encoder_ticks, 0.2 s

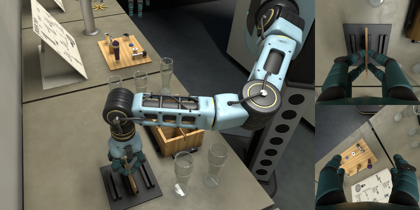R joints 104 11 -88 58 99 -101 -42, 558 -55 1083, 0 0 -100, 0 100 0, 112, tips 19 -66 131, 19 66 131, -19 66 131, -19 -66 131. L joints 26 72 -20 74 72 -93 25, 433 568 884, -1 0 -100, -83 -56 1, 0, tips 19 5 131, 19 -10 131, -19 -9 131, -19 6 131. Torso joints 688. Camera 265 959 1486, 16 -73 -67, -98 -21 0
3226,2171,1051,2708,3172,897,1574,112,19,-66,131,19,66,131,-19,66,131,-19,-66,131,2342,2863,1826,2893,2869,993,2333,0,19,5,131,19,-10,131,-19,-9,131,-19,6,131,688

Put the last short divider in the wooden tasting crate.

3226,2171,1051,2709,3172,897,1574,112,19,-66,131,19,66,131,-19,66,131,-19,-66,131,2341,2863,1826,2894,2870,993,2336,0,19,-15,118,19,20,112,-19,20,112,-19,-21,112,688
